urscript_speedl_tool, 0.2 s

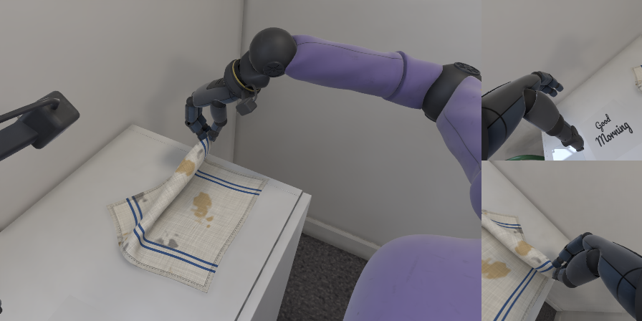R -34 436 543, -1 100 0, -92 -1 38, 0, tips 17 31 106, 26 42 106, 7 42 106. L -199 247 142, 0 100 0, 90 0 -44, 83, tips 17 11 104, 26 -92 107, 7 -92 107. Camera 1324, 4 68 73, 100 -6 0

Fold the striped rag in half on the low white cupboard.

speedl(in_tool([-0.002, -0.022, -0.002, 0.00, 0.00, 0.00]), a=5) # right
rq_move(255) # right
set_thumb([0.000, 0.000, 0.000]) # right
set_index([0.000, 0.000, 0.000]) # right
set_middle([0.000, 0.000, 0.000]) # right
speedl(in_tool([0.000, 0.000, 0.000, 0.00, 0.00, 0.00]), a=5) # left
rq_move(0) # left
set_thumb([0.000, 0.000, 0.000]) # left
set_index([0.000, 0.000, 0.000]) # left
set_middle([0.000, 0.000, 0.000]) # left
